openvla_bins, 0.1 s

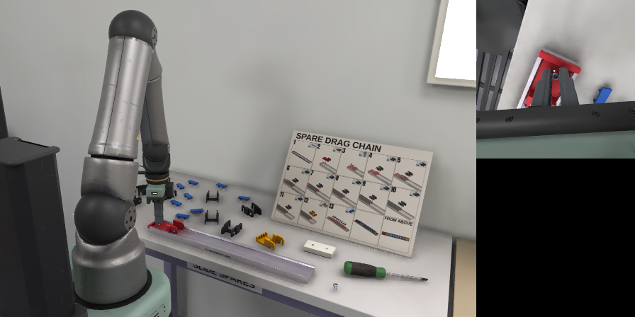R -237 180 1203, -2 95 32, -2 -32 95, 10. Base. Camera 603, 2 -95 -32

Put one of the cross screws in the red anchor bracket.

128 128 128 128 128 128 16 128 128 128
